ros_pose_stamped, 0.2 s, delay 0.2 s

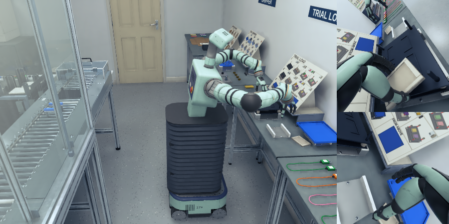R 474 -290 141, 0 1 -100, 85 52 1, 76, tips 13 -5 104, 18 83 105, 3 84 105. L 447 83 114, 0 -1 -100, -35 94 -1, 53, tips 13 -5 105, 18 -70 105, 3 -71 105. Base. Camera -231 -1599 877, 1 88 -47, 100 -3 -3
right_pose: {position: {x: 0.4743, y: -0.2903, z: 0.1414}, orientation: {x: 0.489, y: 0.872, z: 0.003, w: 0.000}}
right_gripper: {position: 0.0757}
right_thumb: {thumb_x: 0.0130, thumb_y: -0.0047, thumb_z: 0.1044}
right_index: {index_x: 0.0179, index_y: 0.0834, index_z: 0.1051}
right_middle: {middle_x: 0.0034, middle_y: 0.0838, middle_z: 0.1054}
left_pose: {position: {x: 0.4470, y: 0.0828, z: 0.1141}, orientation: {x: 0.178, y: -0.984, z: 0.008, w: 0.000}}
left_gripper: {position: 0.0531}
left_thumb: {thumb_x: 0.0130, thumb_y: -0.0049, thumb_z: 0.1048}
left_index: {index_x: 0.0181, index_y: -0.0704, index_z: 0.1055}
left_middle: {middle_x: 0.0032, middle_y: -0.0708, middle_z: 0.1052}
base: {forward: 0.0000, left: 0.0000, turn_left: 0.000}

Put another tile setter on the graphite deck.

right_pose: {position: {x: 0.4741, y: -0.2907, z: 0.1415}, orientation: {x: 0.489, y: 0.872, z: 0.003, w: 0.000}}
right_gripper: {position: 0.0759}
right_thumb: {thumb_x: 0.0128, thumb_y: -0.0049, thumb_z: 0.1042}
right_index: {index_x: 0.0180, index_y: 0.0835, index_z: 0.1051}
right_middle: {middle_x: 0.0035, middle_y: 0.0840, middle_z: 0.1054}
left_pose: {position: {x: 0.4511, y: 0.0433, z: 0.1022}, orientation: {x: 0.006, y: -1.000, z: 0.009, w: 0.001}}
left_gripper: {position: 0.0386}
left_thumb: {thumb_x: 0.0137, thumb_y: -0.0205, thumb_z: 0.1039}
left_index: {index_x: 0.0177, index_y: -0.0601, index_z: 0.1047}
left_middle: {middle_x: 0.0033, middle_y: -0.0647, middle_z: 0.1044}
base: {forward: -0.0001, left: -0.0002, turn_left: 0.000}
